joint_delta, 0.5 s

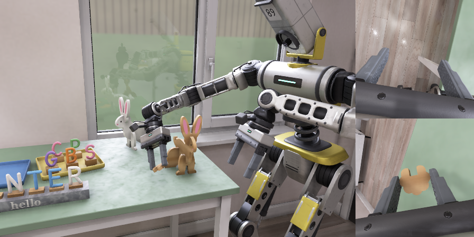R joints 57 41 -61 77 -83 61 0, 553 -144 837, 19 64 -74, 41 -74 -53, 47. L joints 80 44 -84 125 -118 84 69, 421 114 909, 38 -9 -92, -21 -98 1, 80. Torso joints 371. Base. Camera 967 653 1267, -50 -82 -28, -86 52 2

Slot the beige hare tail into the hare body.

R448628555570673529840485 B500500500
